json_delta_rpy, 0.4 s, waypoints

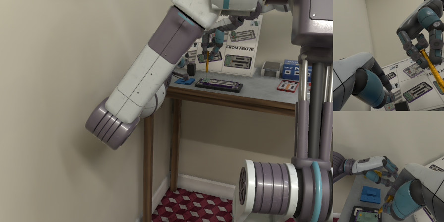R 640 248 939, -7 15 -99, 49 87 10, 0, tips 22 46 153, 25 67 155, 9 56 78. L 706 349 906, 88 -31 -36, -41 -10 -91, 0, tips 22 -45 154, 25 -71 155, 9 -55 93. Base. Camera -817 214 1254, 92 13 -37, 15 -99 3

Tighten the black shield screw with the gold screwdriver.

{"right": {"position": {"x": 0.7, "y": 0.7, "z": -2.5}, "thumb": {"thumb_x": 3.3, "thumb_y": 18.0, "thumb_z": -6.7}, "index": {"index_x": 3.3, "index_y": -17.8, "index_z": -7.1}, "middle": {"middle_x": 0.0, "middle_y": 0.0, "middle_z": 0.3}}, "left": {"thumb": {"thumb_x": -0.2, "thumb_y": -0.1, "thumb_z": 0.0}, "index": {"index_x": -0.2, "index_y": 0.0, "index_z": 0.6}, "middle": {"middle_x": 0.0, "middle_y": -0.6, "middle_z": 0.1}}, "base": {"forward": 0.0, "left": 0.1, "turn_left": 0.0}}
